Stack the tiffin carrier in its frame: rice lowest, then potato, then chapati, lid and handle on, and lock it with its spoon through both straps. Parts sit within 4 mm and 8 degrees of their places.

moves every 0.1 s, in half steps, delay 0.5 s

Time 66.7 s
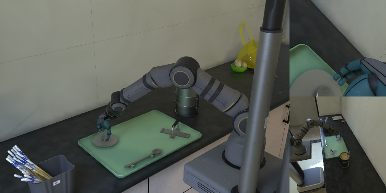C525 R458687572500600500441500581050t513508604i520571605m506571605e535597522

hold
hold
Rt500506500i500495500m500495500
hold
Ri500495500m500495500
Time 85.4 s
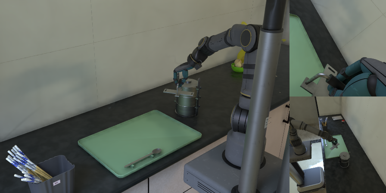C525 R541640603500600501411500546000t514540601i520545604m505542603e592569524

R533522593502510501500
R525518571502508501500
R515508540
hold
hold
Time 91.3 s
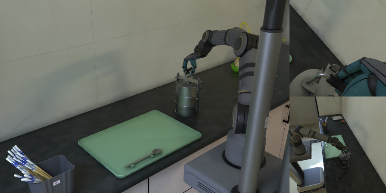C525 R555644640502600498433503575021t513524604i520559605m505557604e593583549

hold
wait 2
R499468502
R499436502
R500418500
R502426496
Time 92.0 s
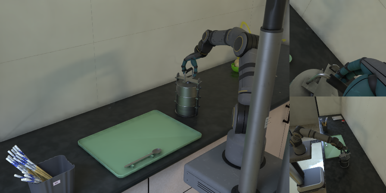C525 R555644640502600498433503575046t513510604i520568605m505569605e593583549

R501452498
hold
hold
R500500500
hold
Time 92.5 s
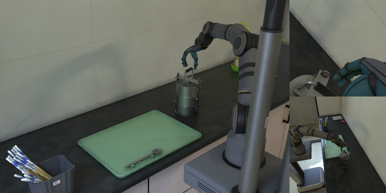C525 R555633640502600499433503575046t513510604i520568605m505569605e593582548

hold
Rt500498500i499504501m500496499
Rt500492501i497510501m499485491
Rt500485500i495516500m499473477
Rt500483499i495516498m500473467
Rt500487498i497510498m500484470
Rm501494481
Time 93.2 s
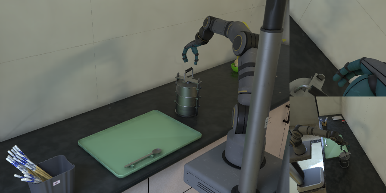C525 R555629640502600498433503575046t513510604i520569605m505569605e592581547

Ri498501499
Rm500500496
Rm500500498 B499501500
B492505500
B480513500
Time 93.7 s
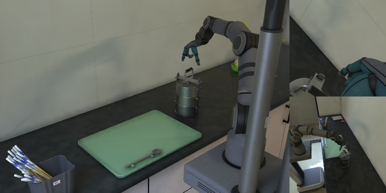C525 R555629640502600498433503575059t513491604i514588604m504537569e592581547

B467521500
B459526500
B458527501
B463524501
B473517500
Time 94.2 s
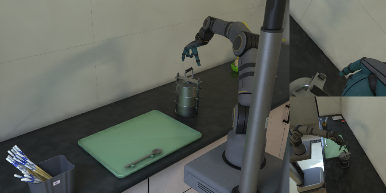C525 R555630638502600498433503575061t513489603i513589604m505537563e592581546

B486508500
hold
hold
hold
hold
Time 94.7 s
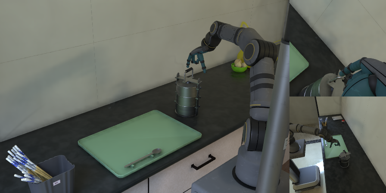C525 R558629613502600499433502574061t513489603i513589604m505536563e595581523

hold
hold
hold
hold
hold
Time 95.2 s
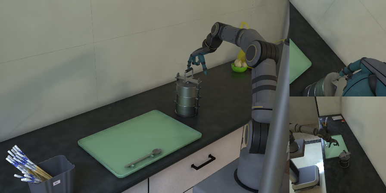C525 R559629611502600498433503574061t513489603i513589604m505536563e596581519

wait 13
R483518479495500506500t500501500i500497501
R465538456490500513500t500507502i500489498
R445560427485502519500t500510499i500482489
R430576412481502522500t500513494i500485487
R423586404480502526500t500512488i500490490
R419588402479502528500t500510488i501491497
R420586400477502527500t500511491i501490499
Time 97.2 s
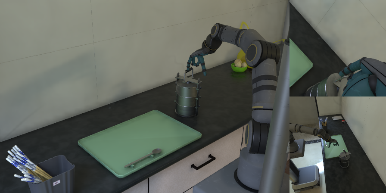C525 R557631609500600497433502574059t513490603i513587604m505536563e596581518

R421584397477502527500t501511496i501489500
R421582399477500527500t501510499i501495500
R422582399479500528500t501509500
R423584402479502528500t500500499i500498499m500500499
R424586400479502528500t500496500i500498500
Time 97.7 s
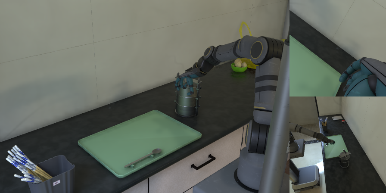C525 R540649587480596482434501575029t513508593i513564592m505536563e597576512

R426584401480502526500t501500500
R428578406480502526500t500503500
R438564419484502521500t500505500m500500501
R451548438488500517500t500502499i500499499
R471528463493500510500t500505498i501495497m500500499
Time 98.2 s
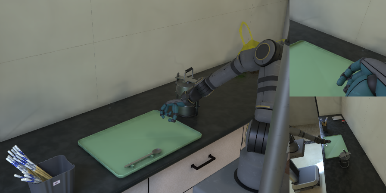C525 R521669563460585466435500576014t514519590i514556591m505536562e603581517

Rt500501500i500500499m500501500
Rt500501500i500499500
Rt500500501i499503502m500500501
hold
hold
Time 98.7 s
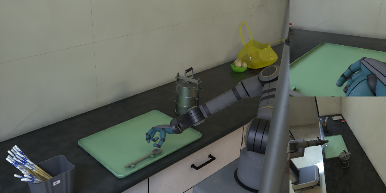C525 R506684543447572455435500576011t514522590i515555591m505536562e615610534

hold
R502500501
R502502501
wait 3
R501520503
R503542503
R501550503
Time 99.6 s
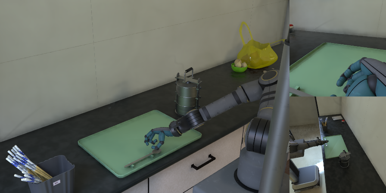C525 R505685542446571455436500577009t514524591i514556592m505537563e616615536

R499540502
R499524502
hold
hold
hold
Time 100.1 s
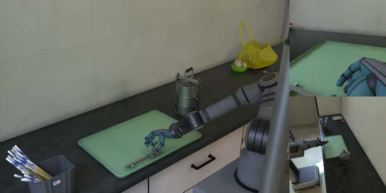C525 R506689542446571455436500577009t514524591i514556592m505537563e617618536

hold
Rt500505500i501494499
hold
Ri500499499
hold
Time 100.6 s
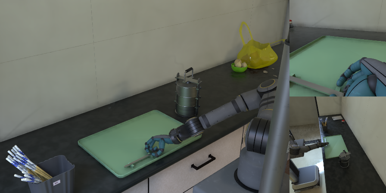C525 R506694543446571455436500577009t515524590i514556592m505536562e617624537

hold
hold
Rt499501500
Rt499502500
R501500498
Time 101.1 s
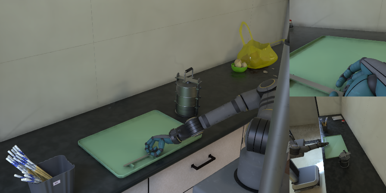C525 R505694543446571455436500577004t516528590i515554592m505536562e617624537

R501498498
R501498498t499502500
hold
Rt500502500
Ri500499500
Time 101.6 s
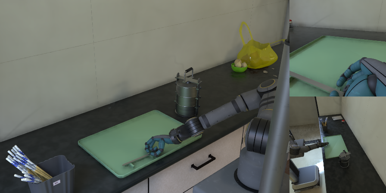C525 R506694543446571455436500577003t515530590i514555591m505536562e617624537

Rt500502500
Rt500502500
hold
Rt500502500
hold
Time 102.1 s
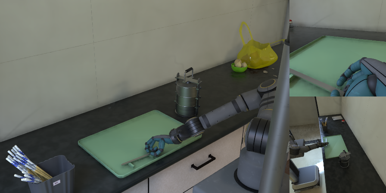C525 R506694542446571455436500577001t515532590i514556592m505536562e617624537

Rt500502500
Rt500502500
Rt500499499i500497499m500500499
Rt500501498i501495498m500500498
Rt500502497i501494497m500500497
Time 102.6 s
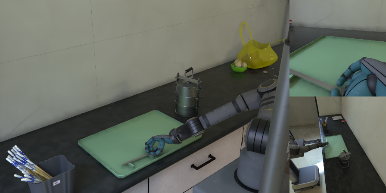C525 R506694542446571455436500577000t515534590i514556592m505536562e617624537

R503500499m500500497
Rm500500497
R500498500m500500497
hold
Rt501503499m500500497
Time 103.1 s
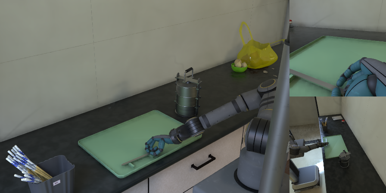C525 R506694542446571455436500577000t515535589i515554591m505536561e617624537

hold
Rm500500498
Rm500501498
hold
hold
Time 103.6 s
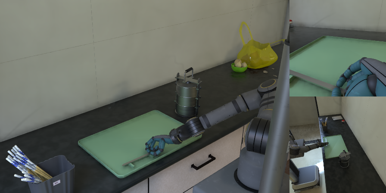C525 R506694542446571455436500577000t515535589i515553591m505537557e617624537

R499492502
R499486502m500500499
R502478501497500503500
R502474501496500505500
R502470501495500506500i501497499
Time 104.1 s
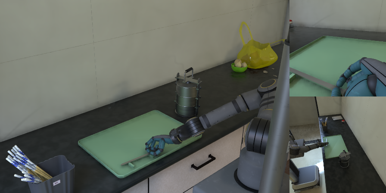C525 R506694542446571455436500577000t515535589i515553590m505537553e617624537

R500472500495500506500
R500480500
hold
hold
hold
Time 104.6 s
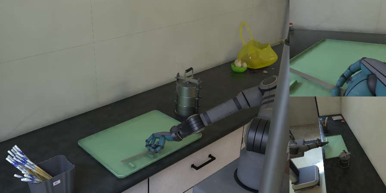C525 R506690542444569454436500577000t515535589i515553590m505538553e618621537

R519492511500506500500t500504498
R540486524500514500500
R561478534500522500500
R572474539499526497500i500496499
R579472544499528497500
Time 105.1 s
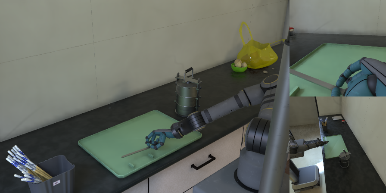C525 R506687542443567452436500577000t515535589i515553591m505538553e618619536

R581472549498530499500
R579472553500530500500
R578472555498530499500
R578472555499528497500
R578472555499528497500
